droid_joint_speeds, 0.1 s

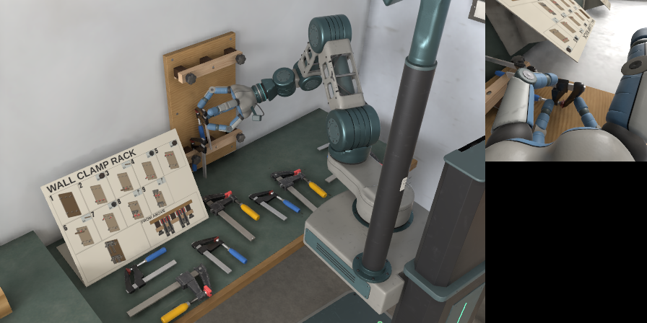R joints 7 10 37 120 -73 5 -32, 625 191 271, 31 90 -31, 64 4 77, 50, tips 0 -34 157, 125 0 136, 0 35 157, -51 0 164. Torso joints 557. Base. Camera -533 855 1119, 65 -45 -61, -57 -82 0

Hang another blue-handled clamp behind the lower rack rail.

[0.00, 0.00, 0.10, 0.01, 0.01, -0.04, -0.10, 0.78, 0.000, 0.000, 0.000, 0.000, 0.000, 0.000, 0.000, 0.000, 0.000, 0.000, 0.000, 0.000, 0.000, 0.000, 0.000, 0.00]
